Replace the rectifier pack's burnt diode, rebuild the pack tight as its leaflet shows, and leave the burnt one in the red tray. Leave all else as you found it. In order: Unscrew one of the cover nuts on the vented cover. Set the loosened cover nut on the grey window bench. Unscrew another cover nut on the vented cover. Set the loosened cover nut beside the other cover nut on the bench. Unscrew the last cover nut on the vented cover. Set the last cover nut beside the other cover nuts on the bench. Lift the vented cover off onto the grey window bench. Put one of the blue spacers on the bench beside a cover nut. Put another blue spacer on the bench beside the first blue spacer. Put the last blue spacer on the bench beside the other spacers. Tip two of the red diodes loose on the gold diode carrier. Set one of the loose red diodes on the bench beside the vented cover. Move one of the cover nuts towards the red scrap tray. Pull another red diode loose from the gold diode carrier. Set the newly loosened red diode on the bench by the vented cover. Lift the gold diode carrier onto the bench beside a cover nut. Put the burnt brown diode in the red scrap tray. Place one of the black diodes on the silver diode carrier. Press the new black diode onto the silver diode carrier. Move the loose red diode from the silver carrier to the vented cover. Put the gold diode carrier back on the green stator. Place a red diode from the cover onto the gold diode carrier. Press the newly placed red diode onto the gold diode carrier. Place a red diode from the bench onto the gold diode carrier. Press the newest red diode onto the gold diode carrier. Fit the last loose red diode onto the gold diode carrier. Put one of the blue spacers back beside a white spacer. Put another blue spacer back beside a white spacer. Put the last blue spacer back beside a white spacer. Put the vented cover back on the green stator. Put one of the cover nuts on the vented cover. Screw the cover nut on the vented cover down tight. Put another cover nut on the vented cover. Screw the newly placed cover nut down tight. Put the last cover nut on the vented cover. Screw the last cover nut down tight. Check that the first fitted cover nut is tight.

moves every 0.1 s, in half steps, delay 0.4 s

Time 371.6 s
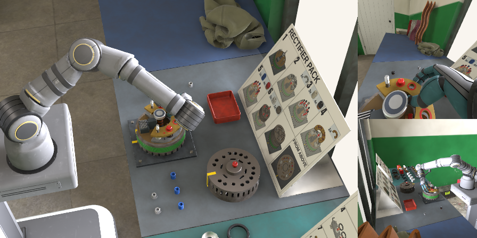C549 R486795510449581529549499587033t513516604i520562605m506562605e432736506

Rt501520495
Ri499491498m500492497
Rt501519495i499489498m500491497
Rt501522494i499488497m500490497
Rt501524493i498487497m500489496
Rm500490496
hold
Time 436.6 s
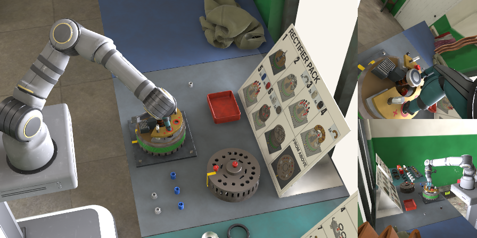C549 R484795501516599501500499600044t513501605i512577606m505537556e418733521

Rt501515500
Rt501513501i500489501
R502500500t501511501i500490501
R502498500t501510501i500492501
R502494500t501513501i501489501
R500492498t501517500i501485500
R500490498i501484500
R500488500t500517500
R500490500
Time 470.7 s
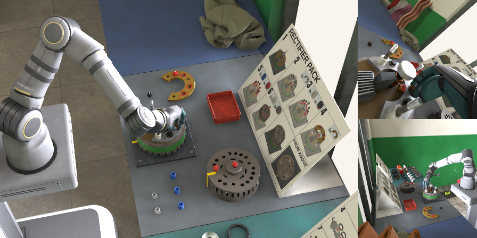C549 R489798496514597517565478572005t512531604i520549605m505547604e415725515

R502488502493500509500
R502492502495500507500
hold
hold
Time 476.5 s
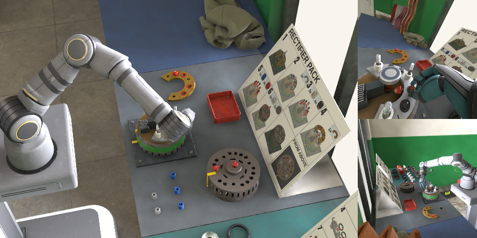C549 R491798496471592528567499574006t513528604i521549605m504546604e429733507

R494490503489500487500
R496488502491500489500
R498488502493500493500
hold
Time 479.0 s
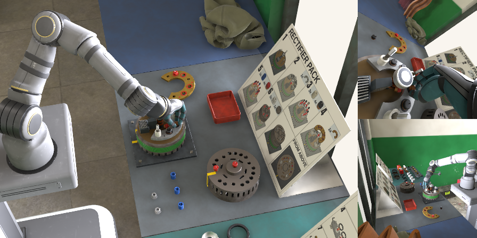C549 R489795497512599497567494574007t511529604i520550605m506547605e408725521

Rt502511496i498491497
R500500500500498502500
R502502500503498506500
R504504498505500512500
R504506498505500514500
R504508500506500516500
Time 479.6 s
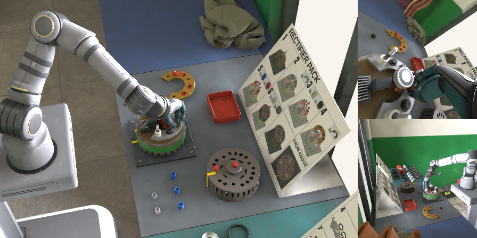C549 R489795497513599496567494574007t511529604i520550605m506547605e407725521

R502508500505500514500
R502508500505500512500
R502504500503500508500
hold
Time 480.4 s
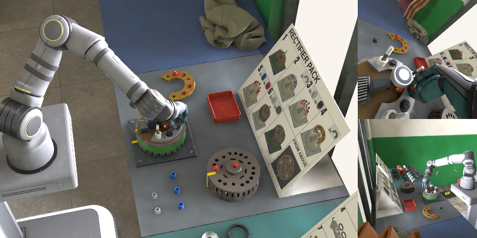C549 R490798497500600501567499574007t512529604i520549605m506547605e413727519

Rt500499500i500501500m500501500
Rt500499500i500502500m500502500
Rt500499500i500503500m500503500
Rt500498500i500503500m500504500
hold
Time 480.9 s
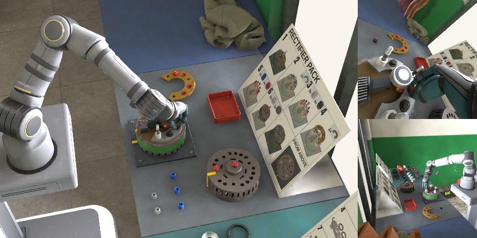C549 R490798497499600501567499574008t511528604i520550605m505547605e414727519

hold
Rt501500500i500501500m500503500
hold
Rt501500500
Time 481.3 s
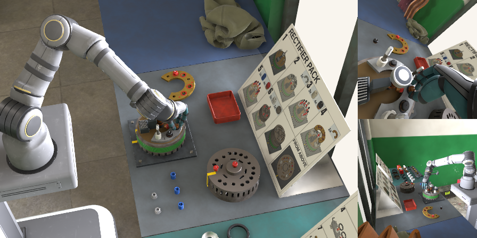C549 R490798497499600501567499574013t511526604i521552605m505550605e414727519

hold
R500502500m500501500
R500504500
R500506500
R500506498
R500506498
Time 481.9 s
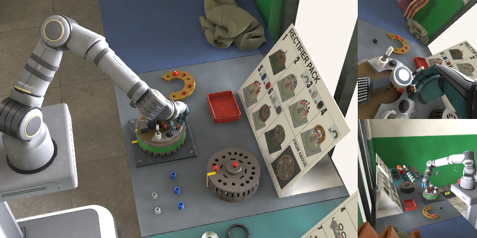C549 R490798497499600501567499574016t512525604i521554605m506554605e413727519

hold
Rt501499500i499500500
hold
hold
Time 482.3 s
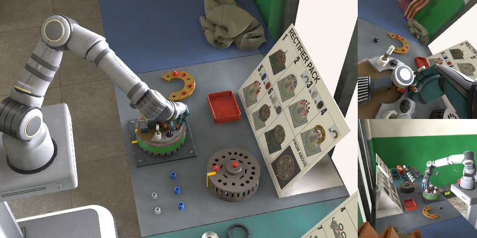C549 R490799497499600501567499574017t512525604i521554605m506554605e414727519

Rt501504500i500495500m500496500
hold
Ri500494500m500496500
Rt501500500i500498499m499500500
Rt501506498i499497498m500498499
Rt501513496i499494498m500496498
Rt502517494i498492497m500493497
hold
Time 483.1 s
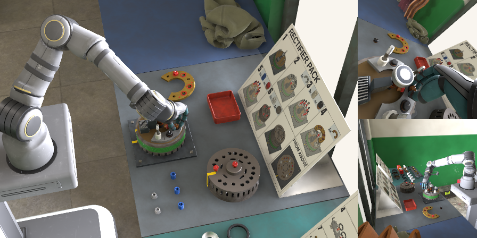C549 R490798497500600502567499574012t513527604i520551606m506551605e414727519

Ri498491497
hold
hold
R502502500504500496500i499492497
R500502498509500491500
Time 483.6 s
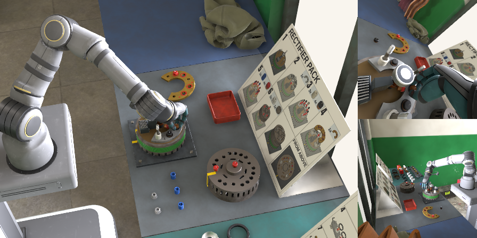C549 R489799497499600501567499574007t512529604i519549605m505549604e414727519

R500500498515498486500
R498500496518496484500
R498500496520494484500
R498500496522490482500
R500500496522488482500
R500500496522486482500
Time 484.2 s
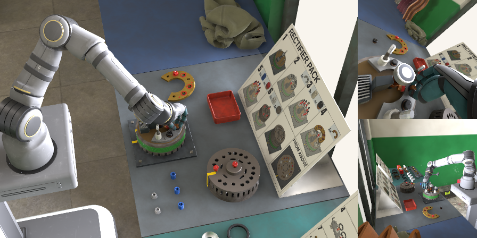C549 R489798497504600506567493574007t512529604i520550605m505549604e414726517

R500500496522484484500
R500500496522484484500
R500500496523486486500
R500500496521488488500
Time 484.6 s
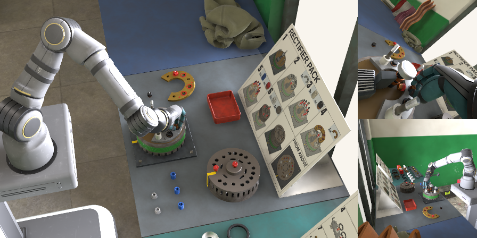C549 R489798497514597519561476576007t513530603i520550605m505549604e416724513

R500500498513492493500t500513496i498490497
R500500498506496495500t499508497i499494498m500496498
Rt499508498
Rt499505498i499497499m500497498
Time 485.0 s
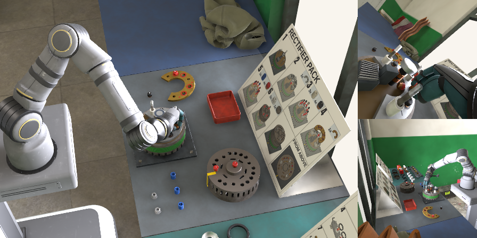C549 R489798496521592534550460577006t514530603i520550605m505548604e422725507

Rt498502500i500499500m500499500
hold
R502498502496502502500
R502496502492504505500m500498499
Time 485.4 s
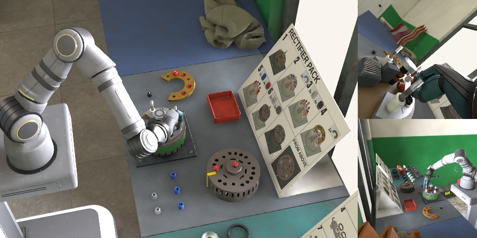C549 R489797496523589540546454576005t514531603i520548605m505548604e424726505

R502494504489506507500t498504499i499497500m500497499
R502492504485510510500
R505492506481512512500t499507498m500497499
R505490506479514514500t500509497i500497499m500496499
R505490506480514516500t500510497
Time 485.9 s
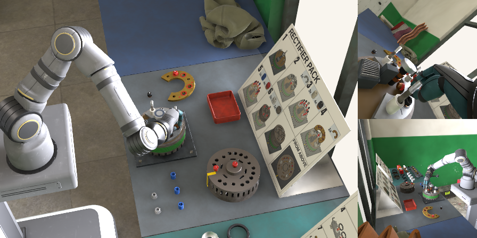C549 R489797496522590537548457576006t513530604i520547605m505548604e423726506

R505488506480512516500t501511496i500497498m500496498
R505490506481510514500t501511497i499497499m499495498
R502494504485506512500t501497502i500504501m500503502
R502496500491504507500
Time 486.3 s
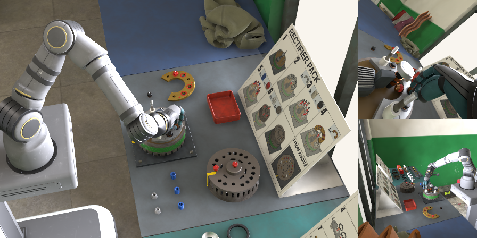C549 R489796497517596524557471577004t512530604i520546605m505547604e418724510

hold
hold
Rt500499500
hold
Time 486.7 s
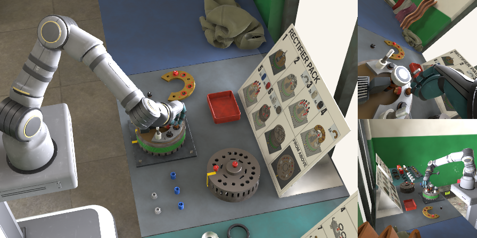C549 R490795497509599512564485576001t512533604i520547605m505546605e413723514

R500500500500500502500t500498500i500501500m500502500
R500500500495500507500t500492500i500507500m500508500
R502500500489500511500t500491500i500509500m500509500
R502500500485500512500
R502500502485500512500
R502500500489500509500
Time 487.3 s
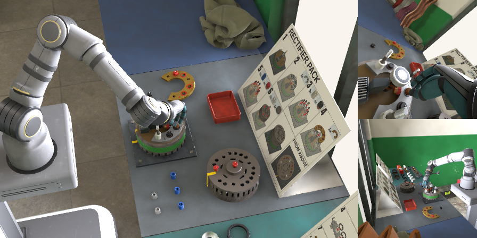C549 R490795497507599511564487576008t513529605i520550605m505550606e413724515

hold
hold
hold
hold
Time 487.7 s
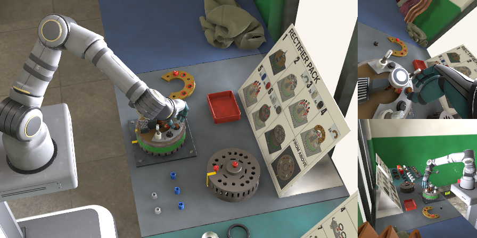C549 R490795497501600503565497576022t513522605i520557605m505557606e413725517

R500506500i500499500m500499500
R500512502
R502516502
R502516500
R500514498
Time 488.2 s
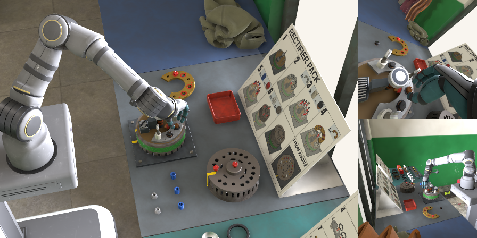C549 R490795497499600501565499576022t513522605i520557605m505557606e413726517

R500510498
hold
hold
Rt500504500i500498500m500496500
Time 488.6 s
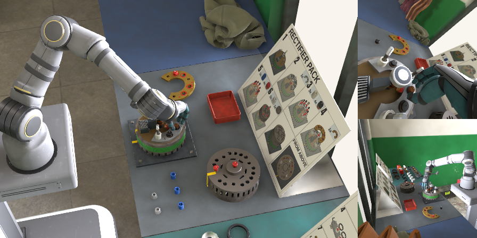C549 R490798497499600501565499576022t513522605i520556605m505556606e414727518

Rt500506500i500495500m500494500
hold
Rt500505500i500495500
Rt500504499i500499500m500498499
Rt501508497i500498499m500497498
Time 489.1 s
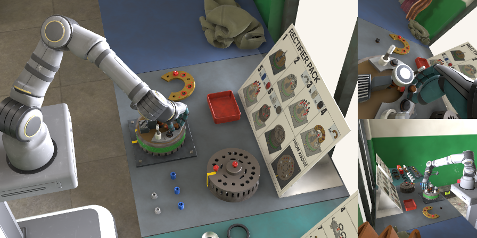C549 R490798497499600501565499576019t513523605i520555605m505554606e414727518

Rt500504499i500498500m500499500
Rt500504500
Rt500503499i500499500
Rt501507498i499498499m500498499
Rt501505498
R502500500500504500500t501507498i500497499m500497499
R502498500500508500500t501508498i500496499
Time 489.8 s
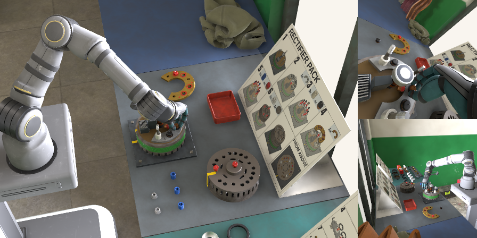C549 R490798497499600501565499576010t513527605i520551606m505549605e414727518

R500496500500514500500
R500496500500518500500
R500496500500524500500
R502496500500526500500e482504518
R502494500500524500500
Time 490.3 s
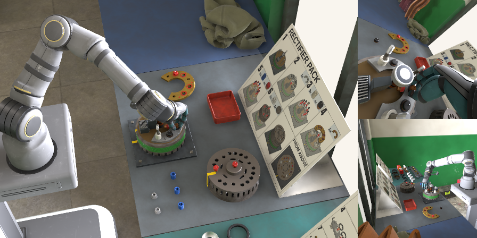C549 R490798497499600501567500574009t513528604i520550605m506548605e414727518

R500494500500522500500
R500494500500520500500t503507498
R500496500500518500500
Rt503506498i499498499m500499499
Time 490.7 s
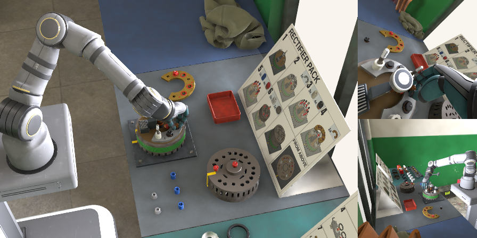C549 R490798497499600501577500564008t512528604i520550605m506548605e411726520

R502496500
hold
Rt504508498i499497499m500498499
hold
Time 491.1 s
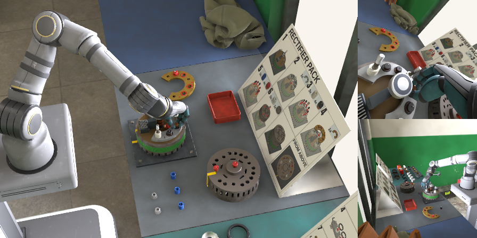C549 R490797497500600501584500554008t511528604i520550605m506548605e408727523

hold
R500502500500492500500
R502504500500482500500
R502506500500470500500
R502506500502466500500
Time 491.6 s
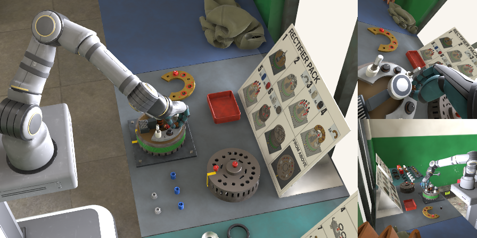C549 R490797497500600501585500553009t512528604i520550605m506548605e407727523

R500506500502468500500
R500506500500476500500t503507498m499499500
R502504500500486500500t503508498i500496499
Rt502508498
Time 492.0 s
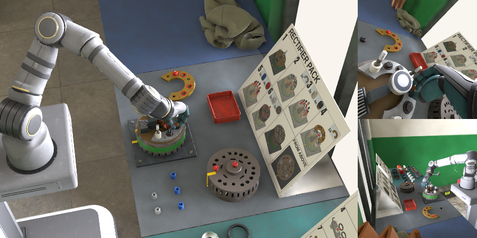C549 R490798497500600501577500564008t512528604i520550605m506548605e409726521

R500502500500498500500
Rm500499499
hold
Rt501510497i499495499m500498499
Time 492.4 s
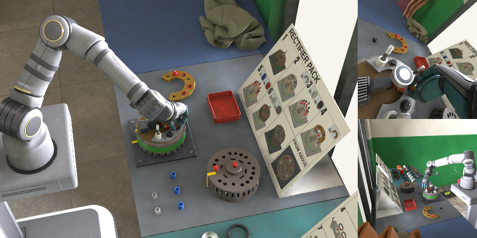C549 R490798497500600502568499574008t514528604i520550605m505547605e413726518

Rt502516494i498493497m500495498
R500504500t503520492i498491496m500494497
Ri498491496
R502504500t503519493
Ri499490497
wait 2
R500504500504500498500
R500502498509500491500
R498502498515500486500
R498502498518502484500
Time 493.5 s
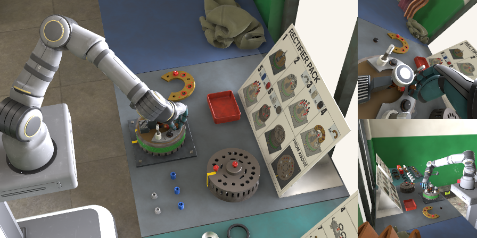C549 R490799497500600502567499574006t513529604i520550605m505546604e414726518

R498500498520502484500t501516494i498492497m500493497
R498500496518500482500
R498500498516500484500
R498498498515500486500t501513495m499492495
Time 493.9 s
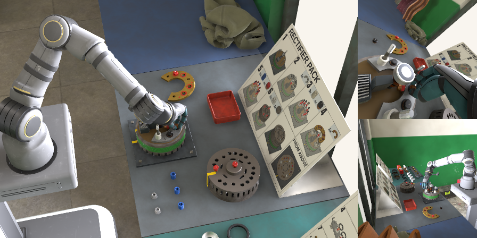C549 R490799497504600506567493574003t513532603i521549605m505546604e414725517

Rt501511496m499493496
R500498500506500495500t501509497m499494496
Ri498493497
Rt502508497i498494498
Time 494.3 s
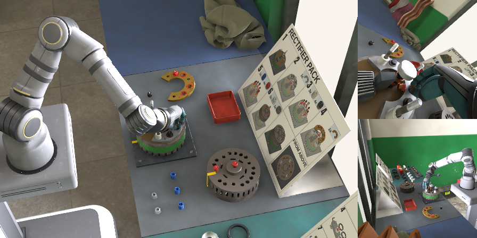C549 R489798496514597517565478572000t514534603i521549605m506546605e414723513

hold
Rt501506498i499495498m500496497
Rt500502499i500498499m500499499
Rt500499500i501500500m500501500
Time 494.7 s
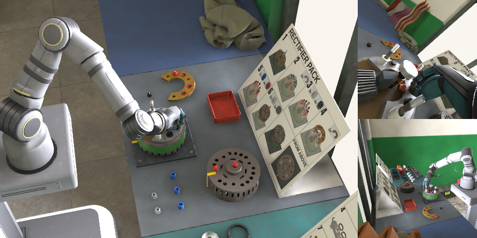C549 R489798497518596522564472571000t513534603i520548605m505546605e415723512

Ri500501500m500502500
R502500500t500498500i500502500m500502500
Rt500498500i500503500m500503500
Rt500494500i500506500m500508500
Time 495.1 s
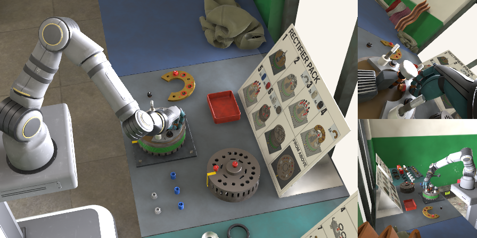C549 R489798497518596522564472571001t512534603i520549605m504546605e415722512

Rt500491501
Rt500489502
Rt500488502m501503500
Rt500488502
Rt500487502i499500500
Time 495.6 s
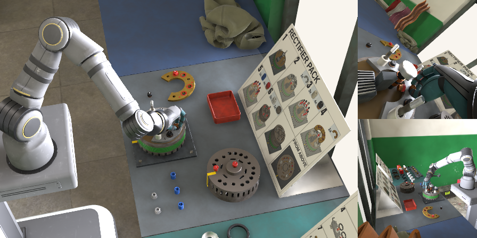C549 R489798497518596522564472571008t512531603i521552605m504550605e415722512

Rt500487502
Rt500487502
Rt500487502
Rt500487502
Rt500487502
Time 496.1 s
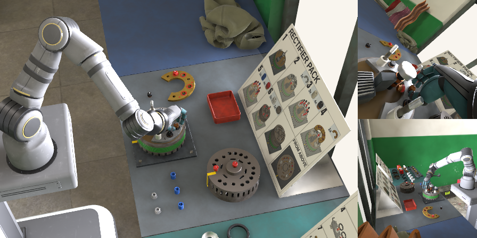C549 R489798497518596522564471571018t513525603i520556605m505556605e415722512

Rt500487502
R500506498t500486502
R500504500494500505500
R502502502489500511500
R504494504484500516500t499488502
R504484502482502518500e488508523
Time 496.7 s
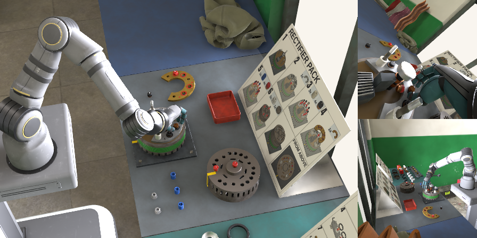C549 R489797497518596522564471571021t513523604i520556605m505556605e415722512

R504472502480506520500t499492501
R506464499482510520500t500496500
R504472500487508515500t500505499
Rt500510498
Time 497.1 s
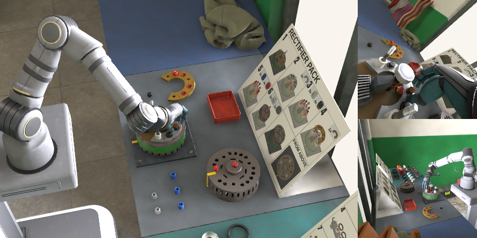C549 R490797497511598515566481573027t513516606i520556605m505556605e413723513

Rt500510498
hold
Rt500503500
hold
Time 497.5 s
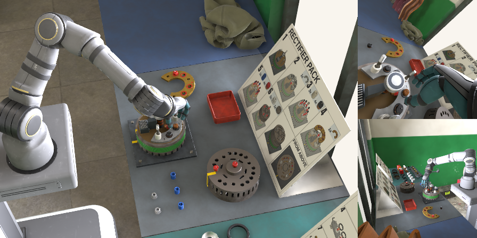C549 R490792497501600504571496571029t513514606i520556605m505556605e411724517

hold
R504482498502512504500
R508464497503524510500
R508456495505532512500
R506462495507534509500
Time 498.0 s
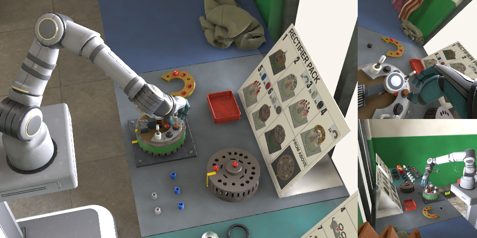C549 R490792497500600504571497571021t513522605i520556605m505556605e411724517

R504474496507530505500
R504484496506524503500
R502492498
R502496498
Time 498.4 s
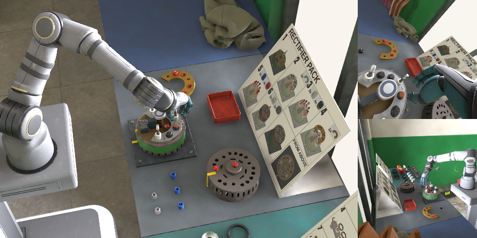C549 R491786497496600507580499560021t513522605i520556605m505556605e409723518

hold
hold
Rt500499500i500502501
Rt500492501i500510502m499494497
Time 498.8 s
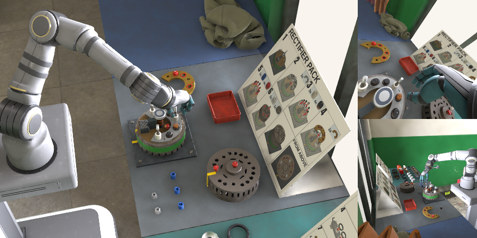C549 R491783496495599511588499548021t513522605i520556605m505556605e407723519

Rt500481501i497522501m499483481
Rt500472500i495528499m499481468
Rt500474498i494523497m501488465
Rm501497476
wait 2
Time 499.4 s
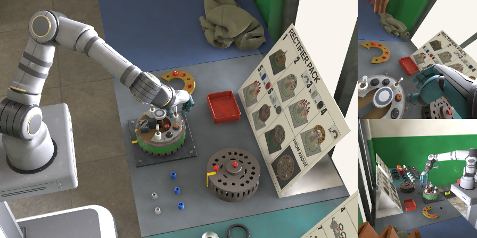C549 R491783496495599511588499548030t513515606i519566607m504549599e407723519

hold
Rt500508500i499495501
Rt500512497i499490498
Rt500515491i499488494
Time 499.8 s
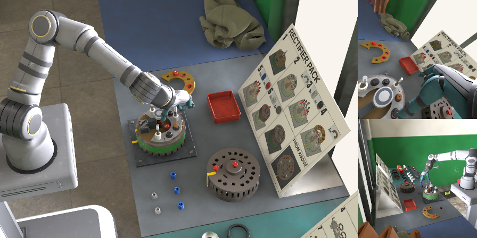C549 R491783496495599511588499548060t512490603i514588604m505537564e407723519

Rt500513487i500490489
Rt500511490i500491488
Rt501511494i501490492
Rt501510498i501490496
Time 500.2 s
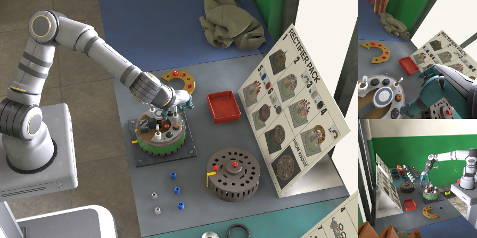C549 R491783496495599511587499548047t513499602i512580605m505537563e407723519

Rt501506499i501491499
Ri501495500
Ri501495500
Ri501496500
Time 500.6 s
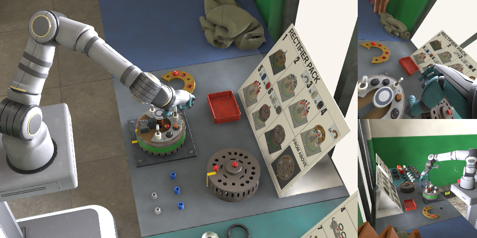C549 R491783496495599511587499548026t513514591i513566592m505537563e407723519

Rt500501500i500497500
Rt500503500
Rt500502500
Rt500502499i500497499m500500499
